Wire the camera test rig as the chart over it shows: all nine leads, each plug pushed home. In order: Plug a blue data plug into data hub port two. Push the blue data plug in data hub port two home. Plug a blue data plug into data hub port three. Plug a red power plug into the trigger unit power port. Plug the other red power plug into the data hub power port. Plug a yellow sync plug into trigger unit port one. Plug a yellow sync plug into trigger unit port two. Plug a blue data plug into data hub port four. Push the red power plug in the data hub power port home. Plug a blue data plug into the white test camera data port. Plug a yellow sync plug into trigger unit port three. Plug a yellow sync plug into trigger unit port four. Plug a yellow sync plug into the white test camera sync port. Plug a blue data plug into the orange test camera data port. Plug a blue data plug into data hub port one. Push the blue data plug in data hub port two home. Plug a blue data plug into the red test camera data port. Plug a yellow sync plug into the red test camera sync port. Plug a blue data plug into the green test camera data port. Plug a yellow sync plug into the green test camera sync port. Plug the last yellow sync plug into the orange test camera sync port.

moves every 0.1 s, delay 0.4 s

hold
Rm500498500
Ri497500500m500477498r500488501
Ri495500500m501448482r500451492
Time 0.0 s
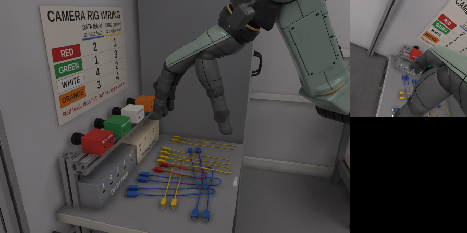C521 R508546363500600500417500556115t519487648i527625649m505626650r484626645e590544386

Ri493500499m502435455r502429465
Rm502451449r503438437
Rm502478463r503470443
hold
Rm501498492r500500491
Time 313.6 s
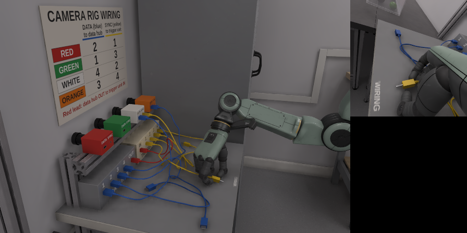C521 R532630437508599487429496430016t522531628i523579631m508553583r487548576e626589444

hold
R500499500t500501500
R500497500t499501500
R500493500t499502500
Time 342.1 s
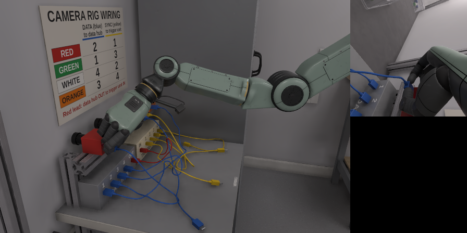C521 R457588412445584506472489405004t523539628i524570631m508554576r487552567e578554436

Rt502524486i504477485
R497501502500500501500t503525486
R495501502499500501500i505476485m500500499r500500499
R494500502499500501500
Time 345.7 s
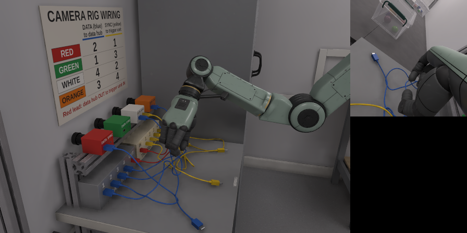C521 R505599426489599493462489408010t522536629i523578630m508552589r487549579e598574445

R517527507497500487500
R508517503499500492500
R502506501500500497500
hold
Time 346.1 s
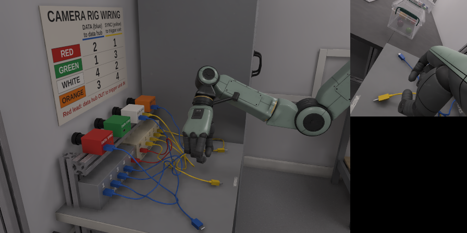C521 R525609434513598487457494410010t522536629i523578630m508552589r487549579e606578448

hold
R500500499500493502500i500498500
R499502498500486503500t500501499i500498499
R498502497501483504500t501509496i502491496m500500498r500500498
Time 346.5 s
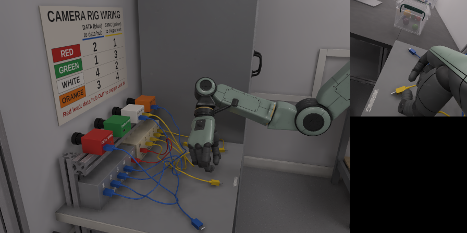C521 R530617435526595484456497410010t522535629i523578630m508552589r487549579e606578449

R498501496501483504500t500502500i500498500m500500501r500500501
R499502496500483504500t500505499i501495499m500500499r500500499
R498503497500484504500t499496502i499503502m500500502r500500501
R498503498500491502500t499498501
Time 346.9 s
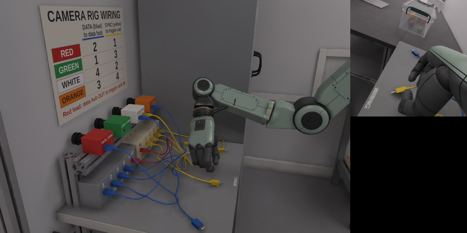C521 R530617435525596487466496406010t522536629i523577630m508552589r487549579e604577449

Rm500500501
Ri500501501
hold
hold
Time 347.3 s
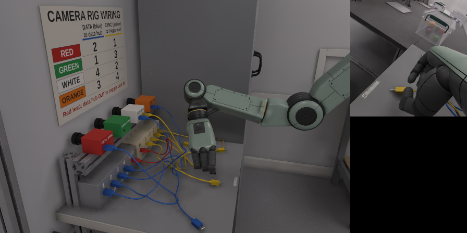C521 R529618434521598493492495400002t523541627i524572629m508552589r487549579e598573448

hold
R501503497501499507500
R501506494501498513500
R502508494501497513500
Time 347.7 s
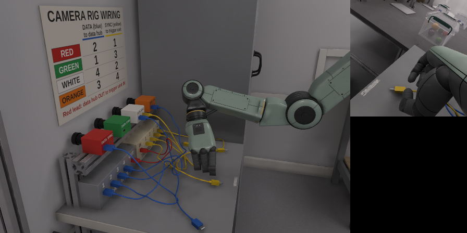C521 R529618434521598494494495400006t522538628i524575631m508552590r487549579e597572448

R501511496500495509500
R500514497500492505500
R500515499500491501500
R500514500500493500500
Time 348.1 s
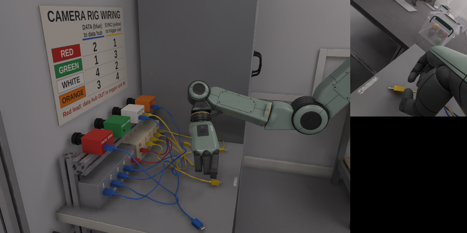C521 R529620432509600495497495400006t522538628i524575631m508552590r487549579e602576446

R500511500500495500500
R500505500500497500500
hold
hold
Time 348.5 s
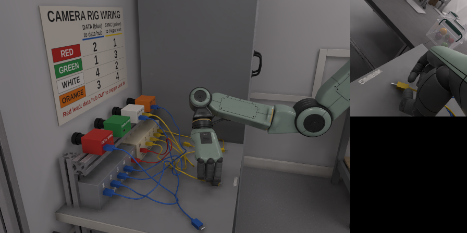C521 R529626431503600496508495400006t522538628i524575631m508552590r487549579e604578445

Rt500504500i500496500
Rt500505500i500495500
Ri500495500
Rt500503500i500495500
Rt500499500i500498499
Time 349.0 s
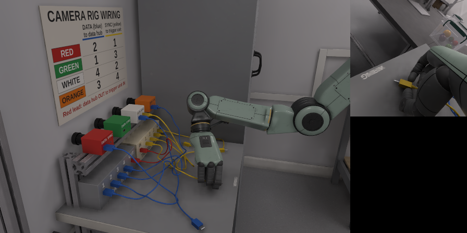C521 R529628431503600496512495401006t522538628i524575631m508552590r487549579e602577445

Rt501503498i501495497m500500497r500500498
Rt502507496i502492495m500499496r500500496
Rt502509495i502492495
Rt501510496i502491496m500500496r500500497
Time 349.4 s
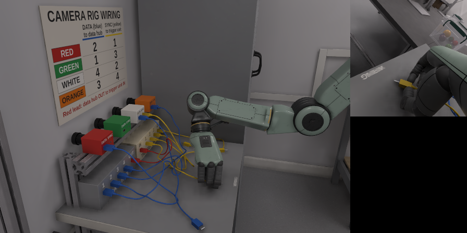C521 R529628431503600496512495401000t522542629i524570631m508552590r487549579e602577445

Rm500500496r500500497
Rm500500496r500500497
Rt501509496m500500496r500500497
Rm500500496r500501497
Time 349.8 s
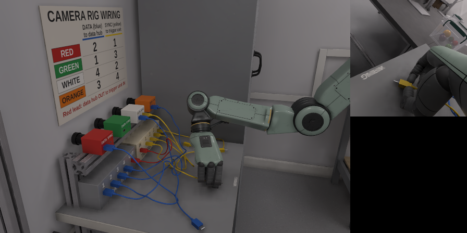C521 R529628431503600496512495401000t523542628i525569630m508551586r487549576e602577445

R500497500500502500500
R500491500500506500500m500501497r500501497
R500486500499511500500
R500482501499517500500
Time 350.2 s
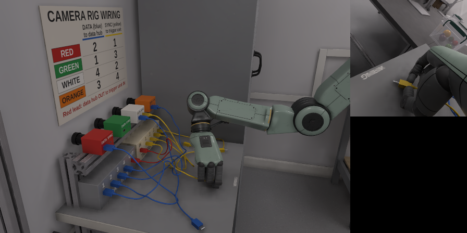C521 R529628431503600496512495401000t522543628i525569631m508551581r487549572e602577445

R499481502498522501500m500502498r500501498
R498481503496526501500
R497482504494528501500
R496483504493528502500
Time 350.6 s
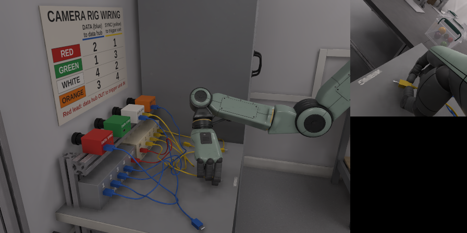C521 R529625431502600495503495400000t522543628i525569631m508552577r487550569e605578445

R496484504493529502500
R496484504494529502500
R495484504494529501500
R494485502492529500500
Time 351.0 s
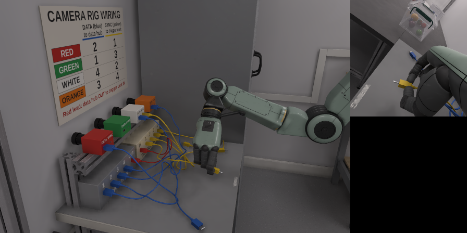C521 R527616432498599489465490407000t522543628i525569631m508554576r487551567e614584446

R492486501491528499500
R490486500491527498500
R489486499490527497500
R489487498490528496500
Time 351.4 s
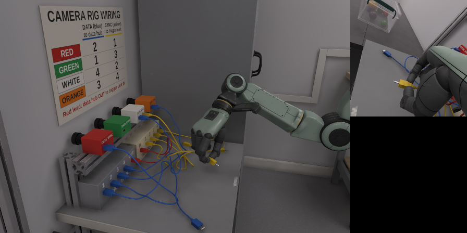C521 R525609433490598482428481433000t522543628i525569631m508554576r487551567e626589443

R489487498490528496500
R489487498490528497500
R489487498490528497500
R489487498490527496500
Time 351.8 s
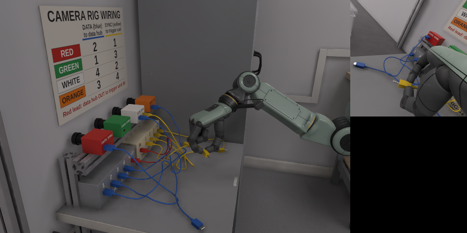C521 R521602433485595473407477472000t522543628i525569631m508554576r487551567e632591440

R489487498490527496500
R489488497490527496500
R488489496489527495500
R486492494488526493500
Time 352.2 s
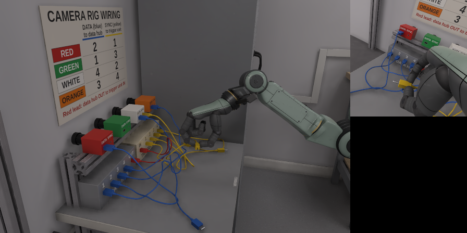C521 R515596432477592467403482518000t522543628i525569631m508554576r487551567e633592437

R485495492486525492500
R484496491485524492500
R484496490485524492500
R484496490485524491500
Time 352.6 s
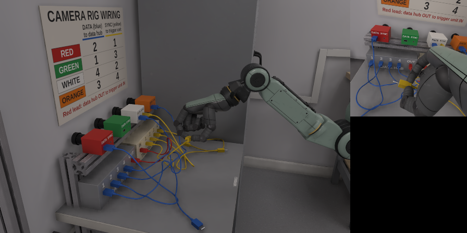C521 R510591431469588463419495558000t522543628i525569631m508554576r487551567e627590434

R484496490485524491500
R484497491485524492500
R484497490485523492500
R484496490485523491500
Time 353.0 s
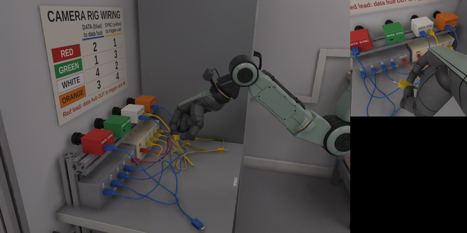C521 R503588427464582456447520582000t522543628i525569631m508554576r487551567e615585431

R483497490486521492500
R480499489487519493500
R477500488487516493500
R475500488487514493500
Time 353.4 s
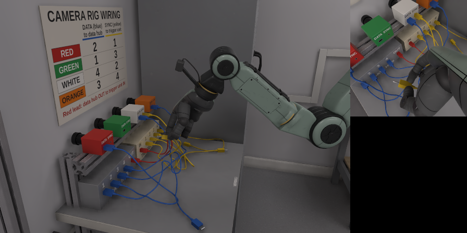C521 R495587422457577452483545588000t522543628i525569631m508554576r487551567e602577428

R480500492491510495500
R491500497496505498500
hold
Rt503509496i501490495r500501500
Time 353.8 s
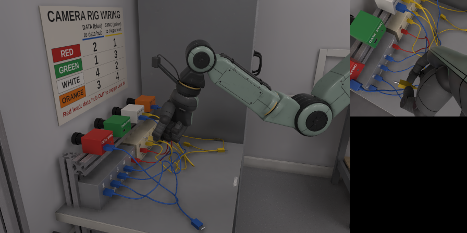C521 R486586417451572450515563576000t522543628i525569631m508554576r487551567e589567426

hold
R500500500
hold
hold
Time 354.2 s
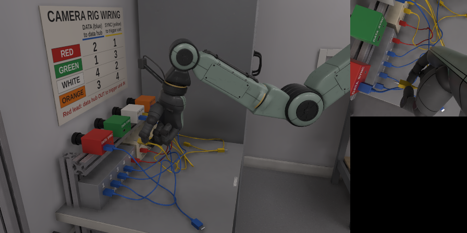C521 R481586414450570449526568569000t522543628i525569631m508554576r487551567e584561426

R488502502
R476505504500499500500
R472505505
R475504505
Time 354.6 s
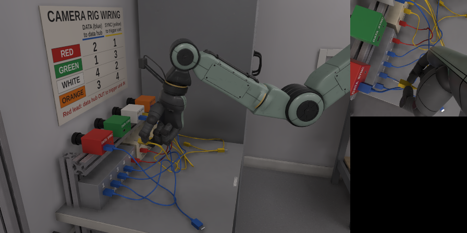C521 R481586414450570449525568569000t523543628i525569631m508554576r487552567e584561426

R481503504
R486502503
R492501502
hold
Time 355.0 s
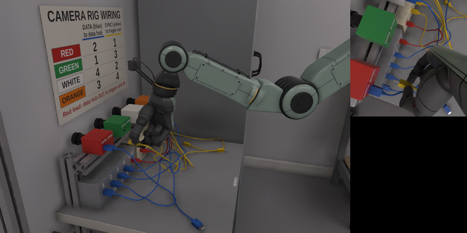C521 R472588416450570449525568569000t523543628i525569631m508554576r487552567e579555427

hold
hold
R499499500501499502500
R497499501
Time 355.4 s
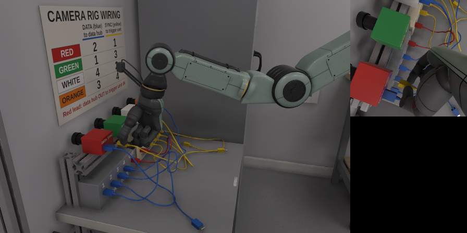C521 R466589417450570449525568569000t523543628i525569631m508554576r487552567e574548428

R495500502500499501500
R494499502
R495500502
R495499501
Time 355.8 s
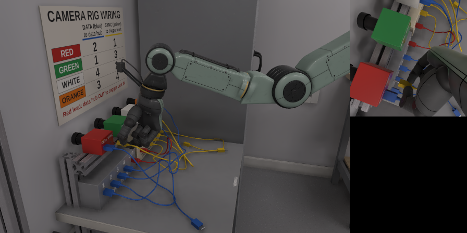C521 R465589417450570449524568569000t524543628i525569631m508554576r487552567e575549427

R496498501
Rt501509496
hold
hold
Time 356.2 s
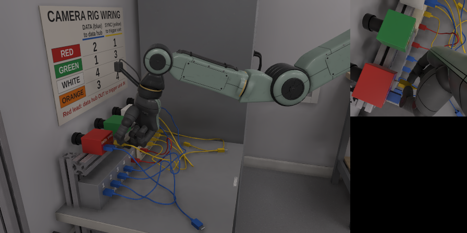C521 R463589418450569448522568570000t523543628i525569631m508554576r487552567e573547428

hold
R497499501500499500500t502515493i503485491m500499501r500499501
R495499502500498501500t503522487i505478485
R493498502t503523487
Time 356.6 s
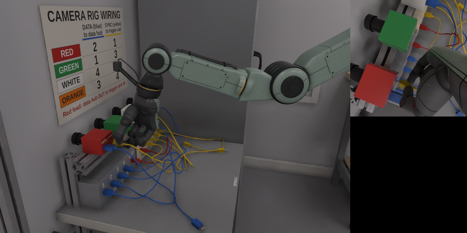C521 R463589418450569448522568570000t523543628i525569631m508554576r487552567e573546428

R493498502t503524486i505477484r500501500
R491497502t504524486
R490496502m500501499
R489496502i505476484
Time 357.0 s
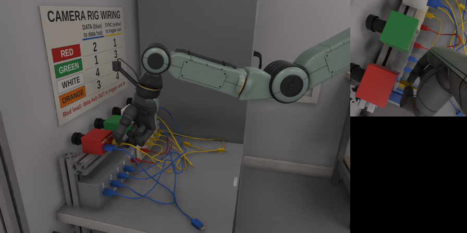C521 R462589418450569448521568570000t523543628i524569631m508554576r487551568e572545428

R489497502
hold
hold
hold
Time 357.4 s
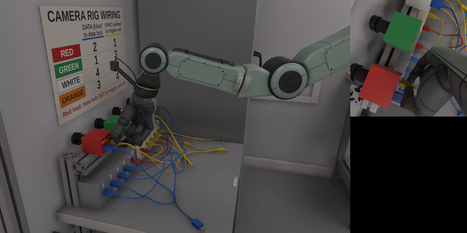C521 R460588418450569448521568570000t522544628i525569631m508554576r487552568e571542428

R496498501t503512494i503487493
R500499500t501500500i500499500
R502500500t500499500i499500500
R502500500i499501500
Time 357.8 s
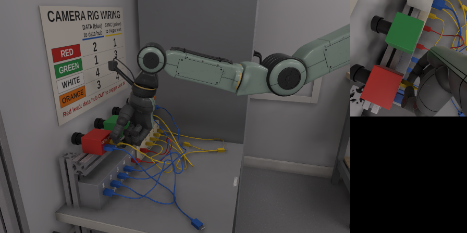C521 R460589419450569448522568570000t521544628i524569631m508554576r487552568e570541428

Rt499499500i499501500
R502499501i500501500
R504496503t499495499i499505499m500500501r500500501
R506494505t501491500i499508499m500499506r500498505
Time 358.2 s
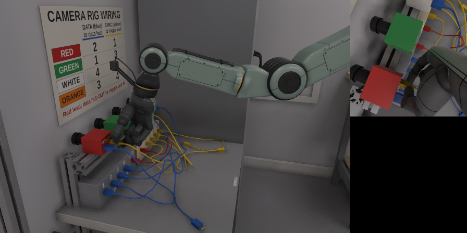C521 R460589419449569448521568570000t521543628i525570632m508554575r487552568e571544429

R511491506500499500500t501492500i499506499m500499507r500497508
R518490504501498500500t502497501m500500507r500497508
R526493498504494501500m500500507r500499506
R531496492508489503500m500499506r500499504
